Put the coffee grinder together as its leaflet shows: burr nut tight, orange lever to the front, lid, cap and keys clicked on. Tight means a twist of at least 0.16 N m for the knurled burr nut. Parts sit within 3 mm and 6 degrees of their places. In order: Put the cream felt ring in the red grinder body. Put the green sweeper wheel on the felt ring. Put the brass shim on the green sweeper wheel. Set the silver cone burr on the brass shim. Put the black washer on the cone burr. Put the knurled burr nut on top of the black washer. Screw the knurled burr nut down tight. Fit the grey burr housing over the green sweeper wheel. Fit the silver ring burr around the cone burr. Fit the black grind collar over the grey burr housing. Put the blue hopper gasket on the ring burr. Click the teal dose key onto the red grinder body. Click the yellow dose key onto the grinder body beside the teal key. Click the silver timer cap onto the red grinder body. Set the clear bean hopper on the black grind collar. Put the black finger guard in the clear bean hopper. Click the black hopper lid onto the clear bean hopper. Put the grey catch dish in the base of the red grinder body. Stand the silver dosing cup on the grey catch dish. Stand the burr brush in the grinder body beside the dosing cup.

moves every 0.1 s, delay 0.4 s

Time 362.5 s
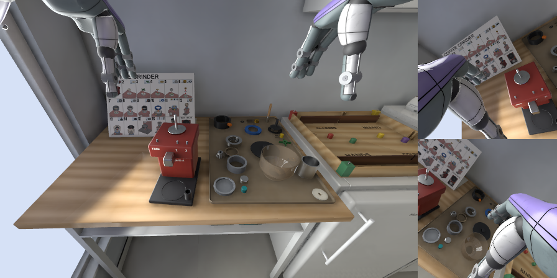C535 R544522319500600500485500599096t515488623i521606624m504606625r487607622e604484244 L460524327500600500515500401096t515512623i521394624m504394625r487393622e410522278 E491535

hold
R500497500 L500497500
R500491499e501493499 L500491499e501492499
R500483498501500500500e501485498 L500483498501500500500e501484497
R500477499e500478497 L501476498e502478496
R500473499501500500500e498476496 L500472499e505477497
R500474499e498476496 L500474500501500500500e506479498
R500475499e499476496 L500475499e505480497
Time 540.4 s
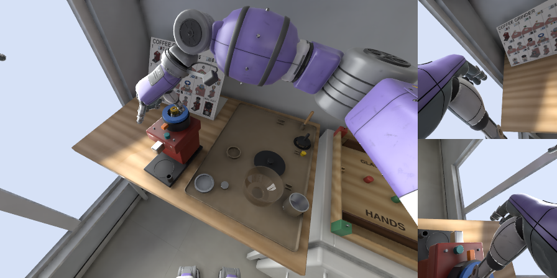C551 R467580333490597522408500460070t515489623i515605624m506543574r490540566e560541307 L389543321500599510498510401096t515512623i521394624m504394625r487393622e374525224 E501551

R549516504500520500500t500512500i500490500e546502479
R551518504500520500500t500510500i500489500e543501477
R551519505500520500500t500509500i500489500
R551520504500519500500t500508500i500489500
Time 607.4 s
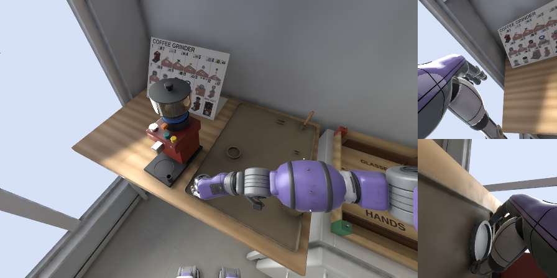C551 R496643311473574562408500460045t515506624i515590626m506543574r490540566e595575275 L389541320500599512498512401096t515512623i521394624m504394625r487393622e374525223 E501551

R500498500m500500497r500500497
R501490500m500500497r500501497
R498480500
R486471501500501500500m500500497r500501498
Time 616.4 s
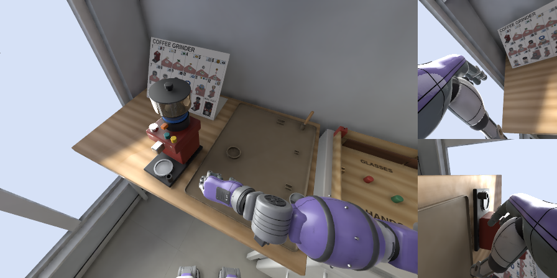C551 R512624305509564576401500512050t515502624i515591625m506543574r490540566e606583246 L389541320500599512498512401096t515512623i521394624m504394625r487393622e374525223 E501551

R553495488507514497500
R553495488506514497500
R551496487506514497500
R549499488506514496500
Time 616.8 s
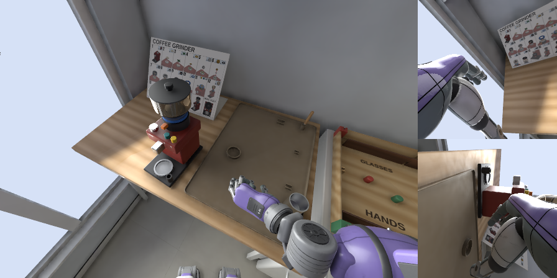C551 R535621299525556579405499531050t515502624i515591625m506543574r490540566e616571233 L389541320500599512498512401096t515512623i521394624m504394625r487393622e374525224 E501551

R541504489506513496500
R527511493504510497500
R511517496502505498500e497510500
R503513499e496510502
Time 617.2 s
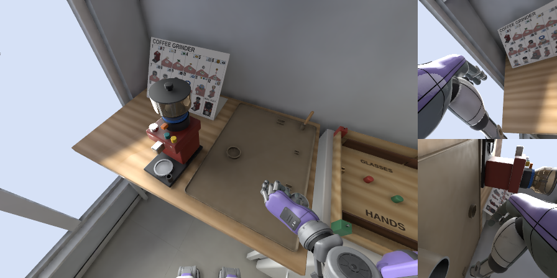C551 R555619295541549577412499547050t515502624i515591625m506543574r490540566e621560228 L389541320500599512498512401096t515512623i521394624m504394625r487393622e374525223 E501551

hold
hold
hold
R500507499
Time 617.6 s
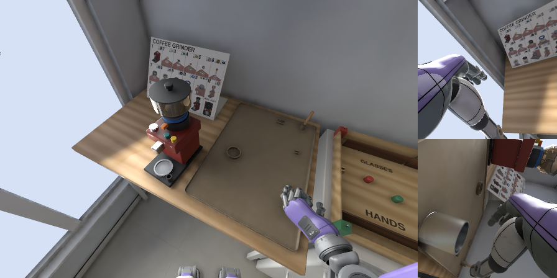C551 R568623291553543574419499558050t515502624i515591625m506543574r490540566e622558227 L389541320500599512498512401096t515512623i521394624m504394625r487393622e374525224 E501551

R501515498
R501520498
R500521499
R500517499
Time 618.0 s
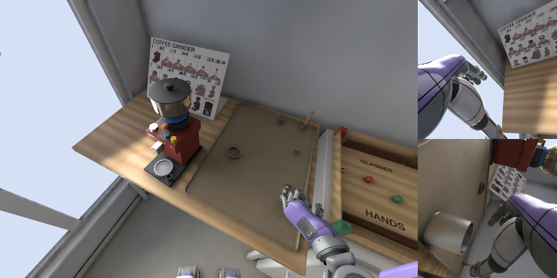C551 R568624291553542573419500559050t515502624i515591625m506543574r490540566e622559227 L389541320500599512498512401096t515512623i521394624m504394625r487393622e374525224 E501551

R500511500t500503500i499495500
R500506500t500509500i499490500
R500502500t500512500i500486500
Rt500512500i500494500
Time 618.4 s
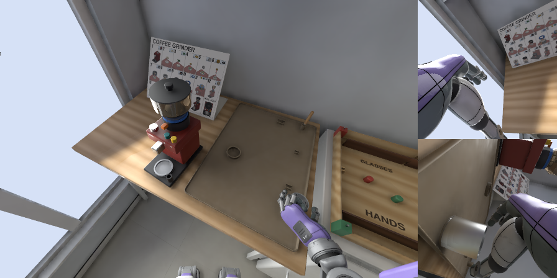C551 R568631291553542573419500559050t515502624i515591625m506543574r490540566e620564226 L389541320500599512498512401096t515512623i521394624m504394625r487393622e374525224 E501551

Rt500499500i500495500
Rt501504500i501494500m500500499
Rt501510499i502486499m500500497r500500497
Rt501519498i502483498
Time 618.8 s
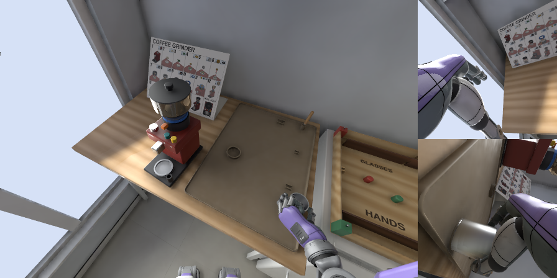C551 R568634291553542573419500559036t515511624i515580625m506543574r490540566e619566225 L389541320500599512498512401096t515512623i521394624m504394625r487393622e374525224 E501551

Rm500500497r500500497
Rt501519498i501482497m500500497r500500497
Rm500500497
Rm500500497r500500497
